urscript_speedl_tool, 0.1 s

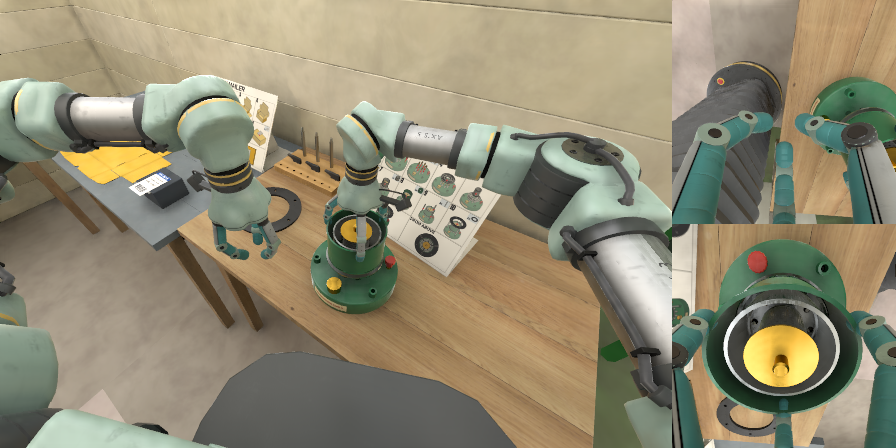R 48 451 413, 0 100 0, -84 0 -54, 130, tips 0 -75 147, 62 36 148, -64 36 147. L -146 381 307, 0 100 -1, -2 1 100, 26, tips 0 21 146, 18 -10 147, -18 -10 147. Base. Camera 640, 0 72 69, 100 0 0

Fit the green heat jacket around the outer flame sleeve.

speedl(in_tool([0.001, 0.002, 0.015, 0.00, 0.00, 0.00]), a=5) # right
rq_move(49) # right
set_thumb([0.000, 0.000, 0.000]) # right
set_index([0.011, 0.007, 0.010]) # right
set_middle([-0.003, -0.016, 0.000]) # right
speedl(in_tool([0.000, 0.000, 0.000, 0.00, 0.00, 0.00]), a=5) # left
rq_move(209) # left
set_thumb([0.000, 0.000, 0.000]) # left
set_index([0.000, 0.000, 0.000]) # left
set_middle([0.000, 0.000, 0.000]) # left
set_base([0.000, 0.000, 0.00])
